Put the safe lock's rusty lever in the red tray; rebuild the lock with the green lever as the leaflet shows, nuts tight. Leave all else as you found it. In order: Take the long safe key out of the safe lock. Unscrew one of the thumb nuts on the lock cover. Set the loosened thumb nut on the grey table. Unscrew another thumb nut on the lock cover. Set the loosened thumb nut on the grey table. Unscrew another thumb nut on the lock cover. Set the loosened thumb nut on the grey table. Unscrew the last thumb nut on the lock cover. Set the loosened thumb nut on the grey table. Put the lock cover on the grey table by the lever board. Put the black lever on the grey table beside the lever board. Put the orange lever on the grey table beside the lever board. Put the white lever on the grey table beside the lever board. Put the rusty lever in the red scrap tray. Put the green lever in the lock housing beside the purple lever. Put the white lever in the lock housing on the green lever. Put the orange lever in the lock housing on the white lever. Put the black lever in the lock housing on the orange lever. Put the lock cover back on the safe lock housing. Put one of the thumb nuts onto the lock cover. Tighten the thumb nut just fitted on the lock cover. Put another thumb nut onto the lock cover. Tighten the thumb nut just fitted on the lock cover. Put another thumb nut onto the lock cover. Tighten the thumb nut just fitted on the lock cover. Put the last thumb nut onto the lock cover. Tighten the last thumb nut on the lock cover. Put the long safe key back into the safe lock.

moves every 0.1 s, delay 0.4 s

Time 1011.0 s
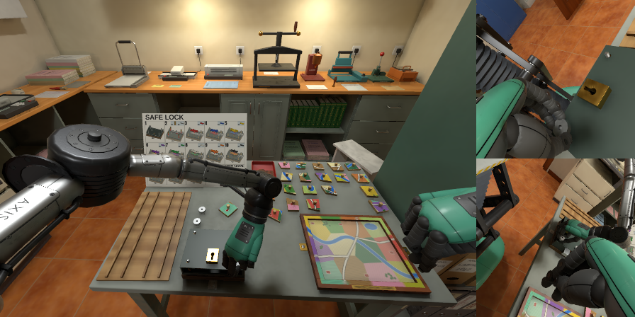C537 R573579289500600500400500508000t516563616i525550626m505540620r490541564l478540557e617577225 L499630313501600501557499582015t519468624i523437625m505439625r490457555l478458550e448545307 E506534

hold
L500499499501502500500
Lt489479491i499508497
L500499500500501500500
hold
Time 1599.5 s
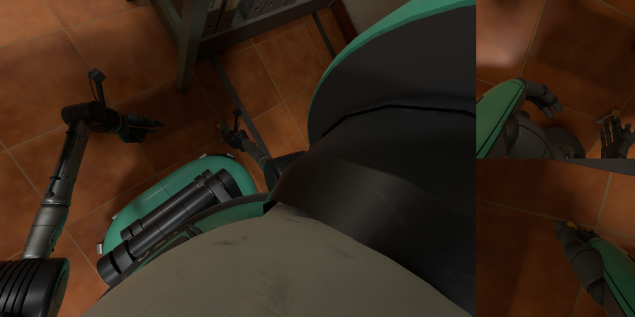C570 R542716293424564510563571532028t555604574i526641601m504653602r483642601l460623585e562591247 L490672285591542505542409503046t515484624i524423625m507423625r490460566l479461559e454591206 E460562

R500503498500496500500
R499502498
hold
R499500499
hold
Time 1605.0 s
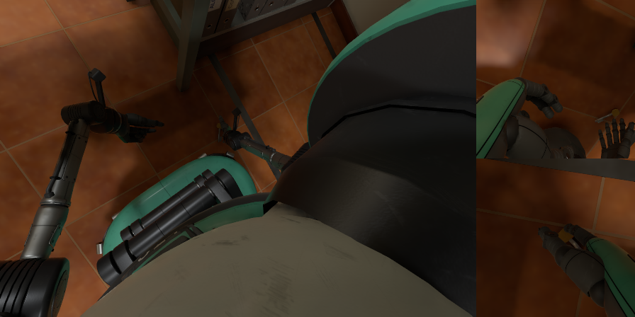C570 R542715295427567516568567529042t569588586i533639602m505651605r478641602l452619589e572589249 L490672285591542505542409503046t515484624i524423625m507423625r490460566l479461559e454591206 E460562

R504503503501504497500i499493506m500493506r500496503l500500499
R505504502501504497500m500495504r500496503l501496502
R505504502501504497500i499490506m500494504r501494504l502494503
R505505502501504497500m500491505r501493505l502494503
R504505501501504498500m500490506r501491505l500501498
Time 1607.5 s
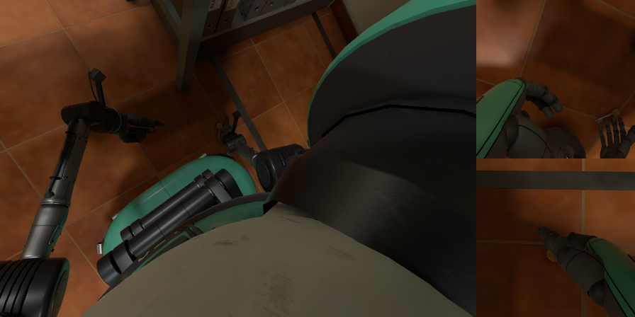C570 R549721297439574530579557520014t569588587i529613619m506620625r481613620l458596603e558592251 L490672285591542505542409503046t515484624i524423625m507423625r490460566l479461559e454591206 E460562

R499501500
R499502500
R500503499
R500503500
R500502500
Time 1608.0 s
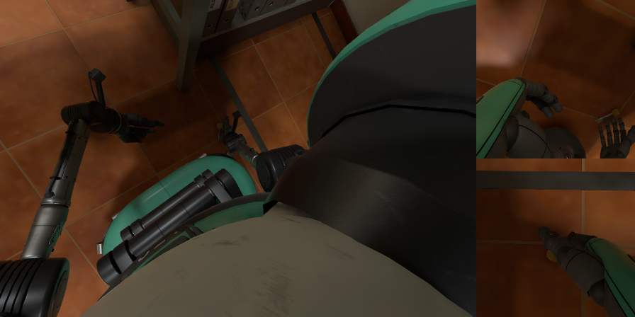C570 R549721297439574530579557520014t569588587i529613619m506620625r481613620l458596603e558592251 L490672285591542505542409503046t515484624i524423625m507423625r490460566l479461559e454591206 E460562

R499502500
R498501501
hold
R496500501m500501500
R495500501
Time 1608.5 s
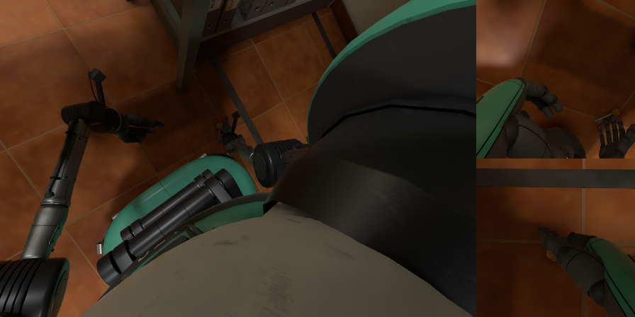C570 R549722297439574530580557520013t569588587i529613619m506619626r481613620l458596603e556593254 L490672285591542505542409503046t515484624i524423625m507423625r490460566l479461559e454591206 E460562

hold
hold
hold
R497501500 L500500500
hold
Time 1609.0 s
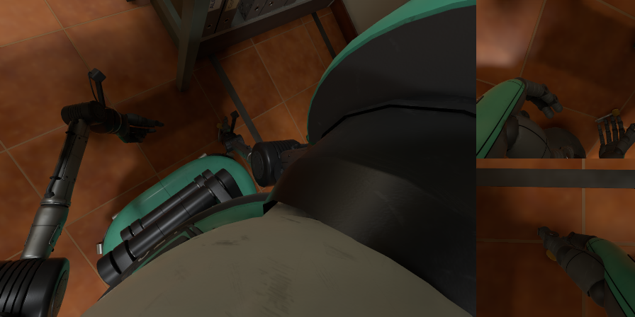C570 R548722297440575530580556520014t569588587i529613619m505621625r481613620l458596603e555593254 L490672285591542505542409503046t515484624i524423625m507423625r490460566l479461559e454591206 E460562

hold
R496501500
hold
hold
hold
hold
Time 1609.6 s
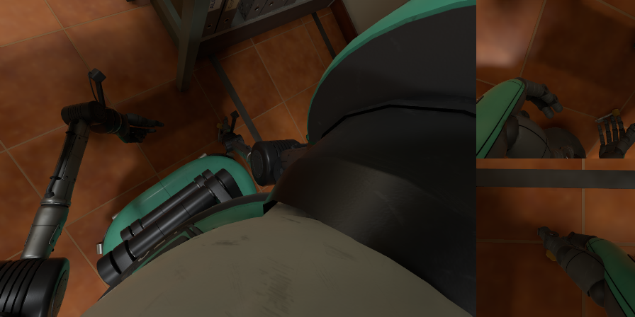C570 R548722297441575530580556519013t569588587i529613619m506620626r481613620l458596603e555593254 L490672285591542505542409503046t515484624i524423625m507423625r490460566l479461559e454591206 E460562

R495501501
hold
hold
Rm500502499
Rm500503499e504500507
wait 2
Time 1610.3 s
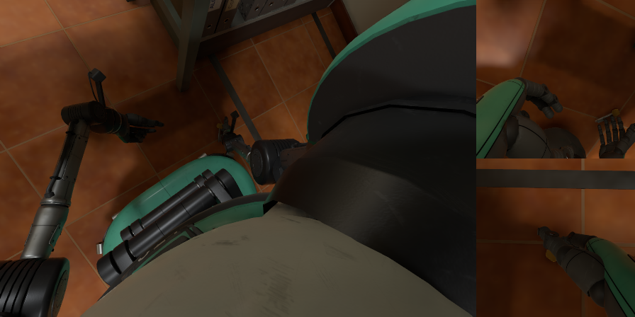C570 R549722298441575530581556519013t569588587i529613619m506619626r481612620l458596603e555593255 L490672285591542505542409503046t515484624i524423625m507423625r490460566l479461559e454591206 E460562

Rm499503499
Rr499502500e507500505
hold
Rm498505498r498502500
Rr497504499
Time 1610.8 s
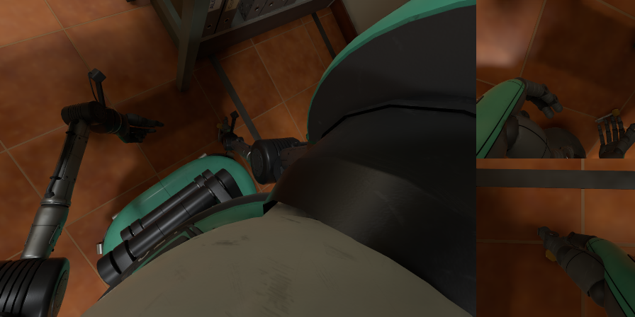C570 R549723298441575530581556519013t569588587i529613619m506619626r482612620l458596603e555593255 L490672285591542505542409503046t515484624i524423625m507423625r490460566l479461559e454591206 E460562

Rm496508497r496505498e511500497
R500501500500501501500i500498501m495504499r495503500l501499500
Rm494495503r494495503
R521501490497500509500i500499500m498494503r500489506
R519500481497499509500m500495502r498495502 L500500499
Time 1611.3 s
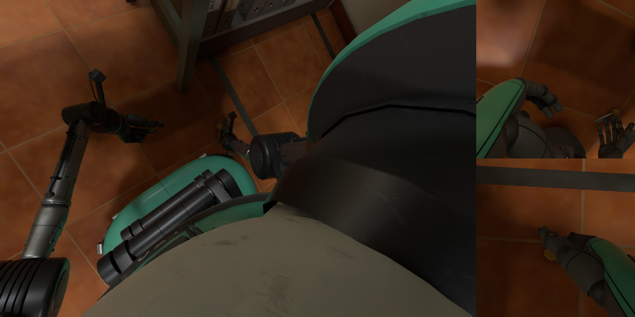C570 R547724296444579524582551526015t569588587i529613619m510622624r486614619l458596603e551593264 L490672286591542506542409503046t515484624i524423625m507423625r490460566l479461559e454591207 E460562

Rm496501500
Rm495501500r496502499
Rr495502499
Rm494502500r495503498
Rm494503500r495504498
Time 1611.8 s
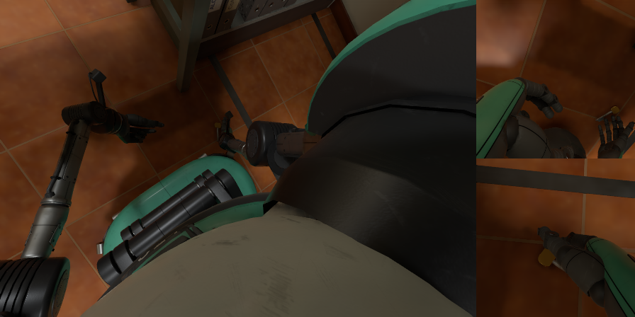C570 R548725297445580526584549524012t569588587i529611619m509618626r483609622l459595604e552593262 L490673285591542505542409503046t515484624i524423625m507423625r490460566l479461559e454591207 E460562

Rm493502499e507500492
Rm493503499r496504498
Rr497505498
Rm493503499
Rr498505498e509500496
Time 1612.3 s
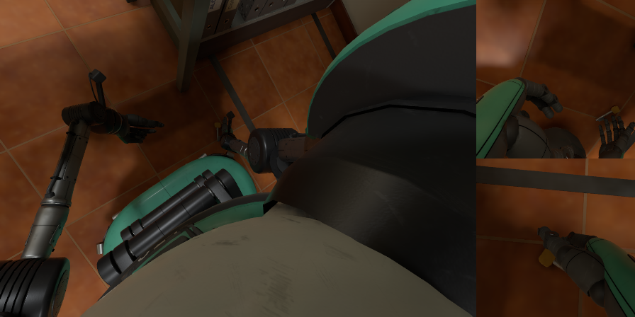C570 R549724297445579527583550524011t569588587i529611619m507617627r481609621l459595604e553593260 L490673285591542505542409503046t515484624i524423625m507423625r490460566l479461559e454591206 E460562

hold
Rm493503499r499506498
Re509499498
Rr499506498
Rm492503499e510499500
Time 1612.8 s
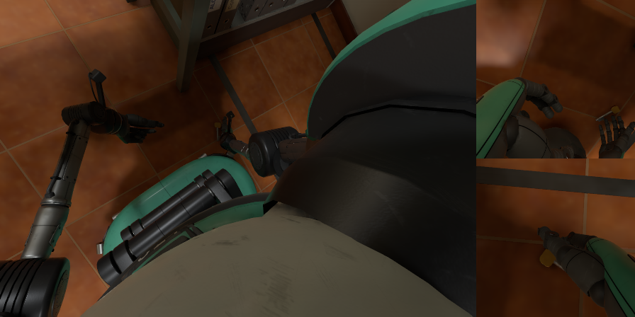C570 R548724297445579527583550525012t569588587i529611619m506618627r480610621l459595604e555593260 L490673285591542505542409503046t515484624i524423625m507423625r490460566l479461559e454591206 E460562

hold
Rr500507497e509499501
hold
R499500496m491503498
R499498496
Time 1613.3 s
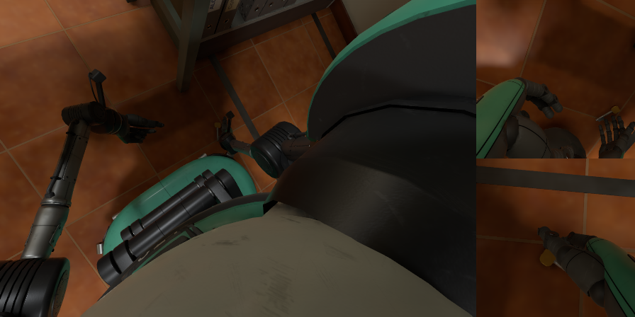C570 R548724297445579526583550525012t569588587i529611619m507618627r480610621l459595604e557593262 L490673285591542505542409503046t515484624i524423625m507423625r490460566l479461559e454591206 E460562

R500497496r500506498
R500495497m492501499e520497490
R500493497
R499492498m500500501r501496501
R499491500m506498501r501495502
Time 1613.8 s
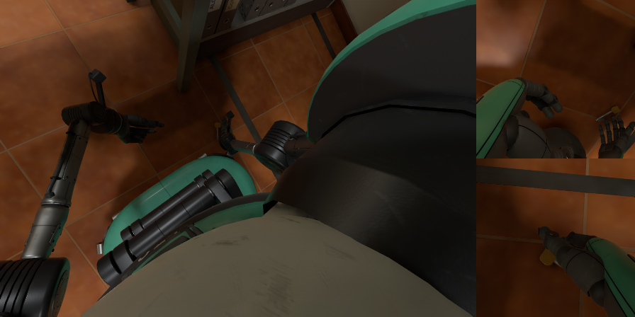C570 R548724297444579526583550524013t569588587i529611619m505620626r481614619l459595604e560592259 L490672285591542505542409503046t515484624i524423625m507423625r490460566l479461559e454591206 E460562

R499491501m507498501
Rr500498501
hold
hold
R497499500500498501500i501506498m501506498r499506498l498505498
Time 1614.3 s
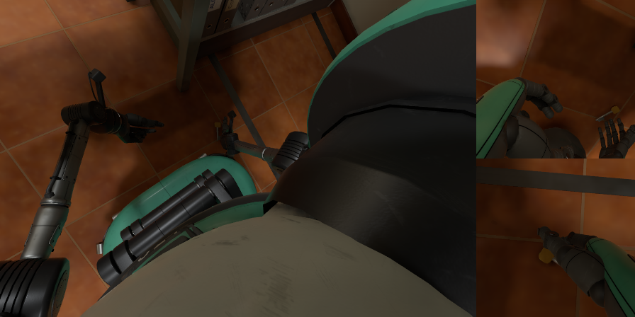C570 R548720296443578526582552523012t569588587i529611619m502619626r481613620l459595604e570590255 L490672285591542505542409503046t515484624i524423625m507423625r490460566l479461559e454591206 E460562

R494498500500497502500r499505498
R492498501499496502500i501508496m500509496r499509496l498507497
R491499501499495502500m500506497
R491501501499495502500i501508496m500509495r499508495l498506497
R493502500500496502500
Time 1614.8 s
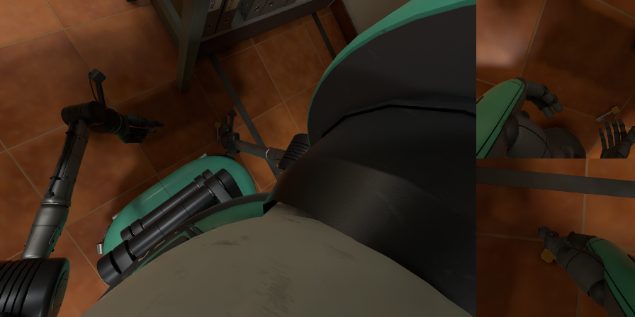C570 R546719296441577524581554525017t569588587i530616617m506624624r481616619l457599602e571590255 L490672285591542505542409503046t515484624i524423625m507423625r490460566l479461559e454591206 E460562

R495503500
R498503500
hold
R500501499
hold
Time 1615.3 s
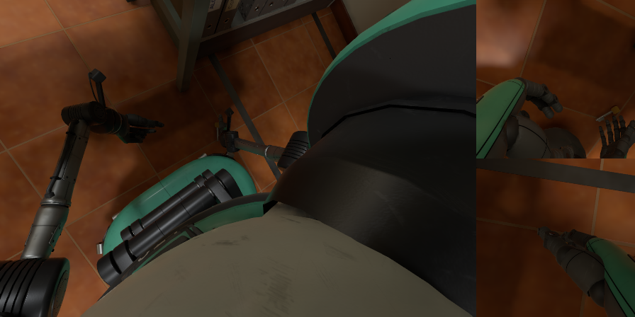C570 R542719296437575519577556530027t569588587i531626613m506634619r480626613l455606599e570591257 L490672285591542505542409503046t515484624i524423625m507423625r490460566l479461559e454591206 E460562

hold
R501501501
hold
R500502501
R500503500
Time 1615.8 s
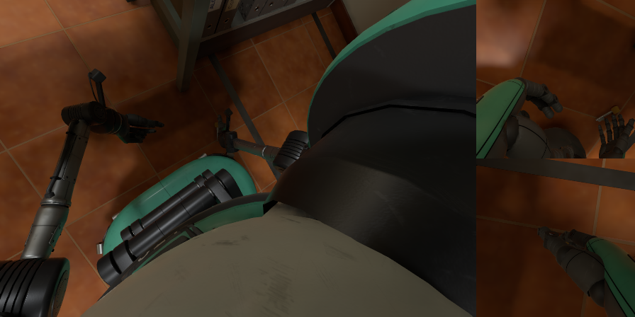C570 R542720296437575519577556530027t569588587i531626613m506634619r480626613l455606598e568591257 L490672285591542505542409503046t515484624i524423625m507423625r490460566l479461559e454591206 E460562

R499503500
R500502499
R499502499
R499502500
hold
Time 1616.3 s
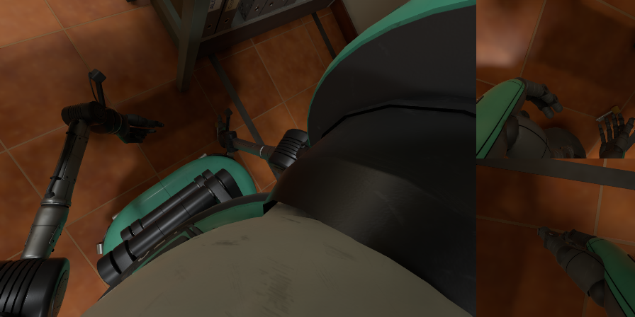C570 R542721297437575520577556530027t569588587i531626613m506634619r480626613l455606598e565592257 L490672285591542505542409503046t515484624i524423625m507423625r490460566l479461559e454591206 E460562

hold
R500500500r500500501
hold
R500500500
hold
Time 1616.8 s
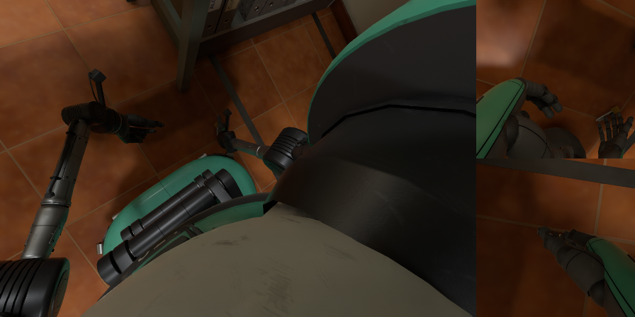C570 R542722297437576520577556530027t569588587i531626613m506634619r480626613l455606598e563592258 L490672285591542505542409503046t515484624i524423625m507423625r490460566l479461559e454591206 E460562

Rr499501499
R499499501500499502500m499502499
R499498501r498503498
R498496502m498504498
R499494502r497504498
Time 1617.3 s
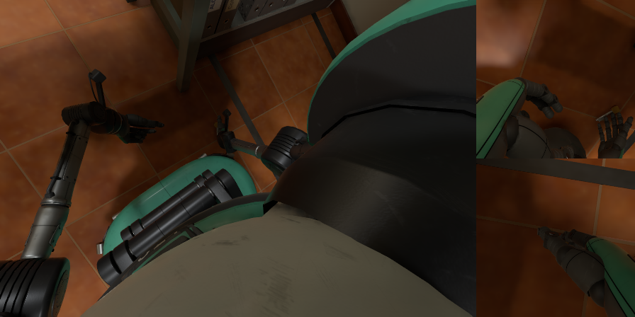C570 R542723297439577520578555530026t569588587i531626613m507632620r481624615l455606598e562592259 L490673285591542505542409503046t515484624i524423625m507423625r490460566l479461559e454591206 E460562

R500492502m498503498r498503498
R500490501r500500499
R499490500m500499500r501499501
R500493499m501499501r501499501
hold
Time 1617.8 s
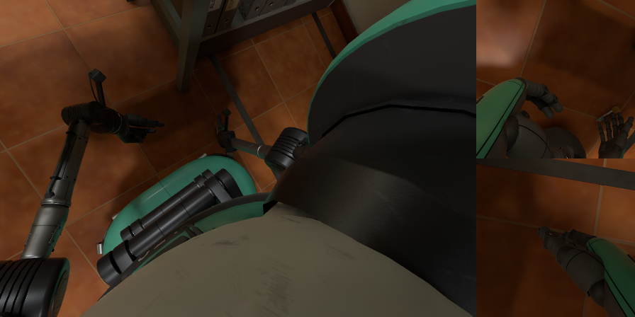C570 R542721297438576519577555530028t569588587i531626613m505636618r478628613l455606598e566591258 L490672285591542505542409503046t515484624i524423625m507423625r490460566l479461559e454591206 E460562

hold
R500500500
hold
hold
hold
